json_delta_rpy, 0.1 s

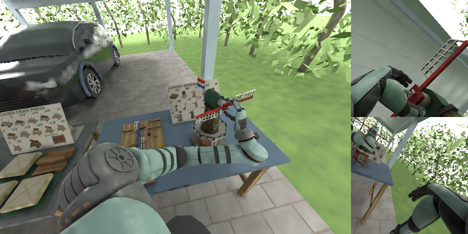R 331 -439 241, 21 35 -91, 87 35 34, 75, tips 13 -4 105, 18 83 105, 4 83 105. L 534 236 356, 34 94 1, 1 1 -100, 55, tips 12 -5 105, 17 -73 105, 3 -73 105. Base. Head 48 36. Camera 112 63 666, 47 60 -65, 74 -67 -9

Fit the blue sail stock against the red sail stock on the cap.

{"left": {"position": {"x": -6.0, "y": -11.0, "z": 1.8}, "rotation": {"roll": -0.3, "pitch": -0.3, "yaw": 0.0}}}
